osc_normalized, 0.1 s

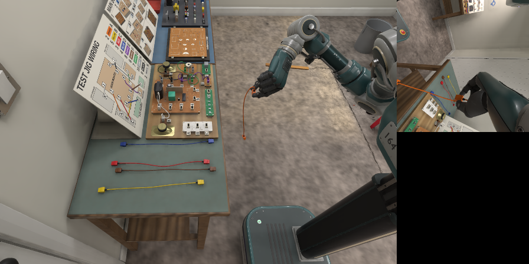R 273 -331 1002, 70 -1 -71, 1 100 0, 3, tips 16 34 124, 16 60 125, 7 45 63, -10 43 56, -22 42 51. Base. Camera 478 207 1550, -3 -57 -82, -100 3 1

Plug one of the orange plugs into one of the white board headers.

[0.002, 0.002, -0.001, 0.000, 0.000, 0.000, 1.00, 0.000, 0.000, 0.000, 0.000, 0.000, 0.000, 0.000, 0.000, 0.000, 0.000, 0.000, 0.000, 0.000, 0.000, 0.000, 0.000, 0.000, 0.000]
